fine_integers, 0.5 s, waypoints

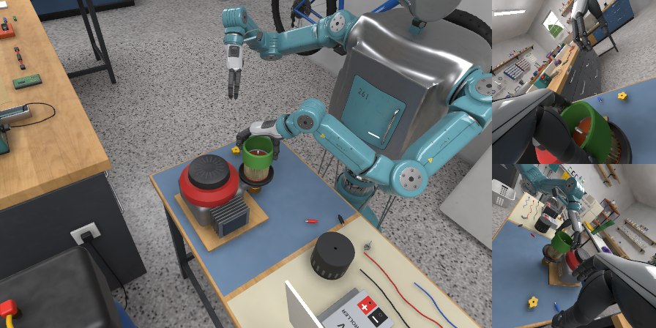R 454 -323 255, 6 8 -99, 62 78 10, 76, tips 15 1 125, 21 93 126, 4 93 126. L 530 -84 198, 7 -11 -99, -56 82 -13, 95, tips 15 10 123, 21 -105 125, 4 -96 125. Base. Camera 965 438 846, -42 -55 -72, -82 57 4
45392,-32266,25453,10228,29296,1507,7648,1495,122,12457,2062,9254,12555,401,9286,12578,52970,-8380,19844,-9145,29659,-1916,9480,1520,955,12303,2140,-10456,12464,429,-9594,12530,0,0,0

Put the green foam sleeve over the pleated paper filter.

45400,-32266,25456,10201,29293,1517,7623,1505,96,12456,2066,9233,12557,402,9280,12583,52985,-8415,16742,-9152,29655,-1916,8017,1439,-79,12492,2088,-9443,12724,411,-8968,12506,-3,8,0
